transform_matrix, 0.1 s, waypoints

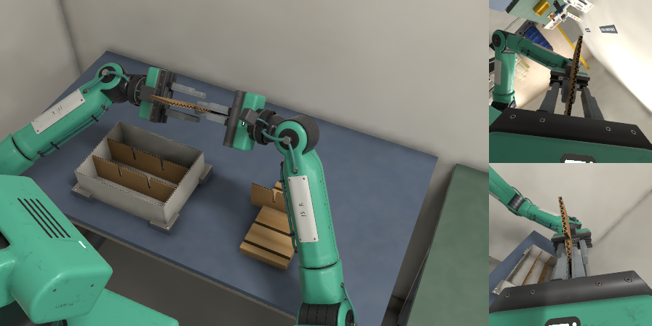R 607 48 1223, 6 99 -11, 68 4 73, 5. L 627 75 1202, -4 -100 8, 68 3 74, 40. Base. Camera -119 -377 2013, 60 27 -75, 41 -91 0
right matrix: -0.732 0.679 0.059 0.607 0.114 0.038 0.993 0.048 0.671 0.734 -0.105 1.223; gripper: 0.005
left matrix: 0.735 0.676 -0.043 0.627 -0.086 0.029 -0.996 0.075 -0.672 0.736 0.080 1.202; gripper: 0.040
base: 0.000 0.000 0.000

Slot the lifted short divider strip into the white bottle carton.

right matrix: -0.732 0.678 0.068 0.607 0.120 0.031 0.992 0.049 0.671 0.734 -0.104 1.222; gripper: 0.000
left matrix: 0.744 0.666 -0.053 0.627 -0.094 0.026 -0.995 0.075 -0.662 0.745 0.082 1.202; gripper: 0.000
